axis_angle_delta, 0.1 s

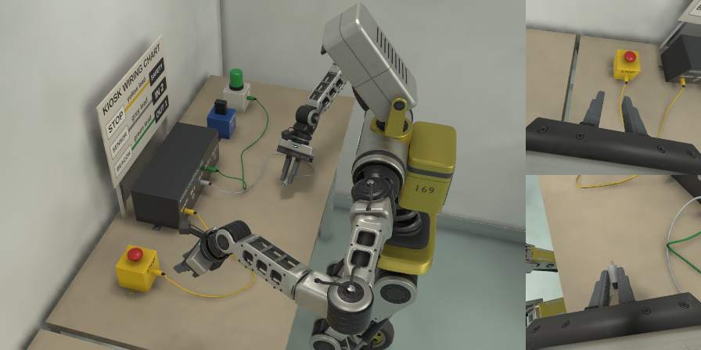R 325 -142 70, 15 62 -77, 97 -23 0, 13. L 461 378 214, 66 -12 -74, -18 -98 0, 30. Base. Camera 58 1185 1268, 19 -73 -66, -97 -26 1

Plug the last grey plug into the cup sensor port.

right position: 3.4 -5.2 0.3; rotation: 0.00 0.00 -1.00 14.5; gripper: 0.0
left position: 0.0 0.0 0.0; rotation: 0.42 0.65 0.63 0.1
base: 0.0 0.0 0.0
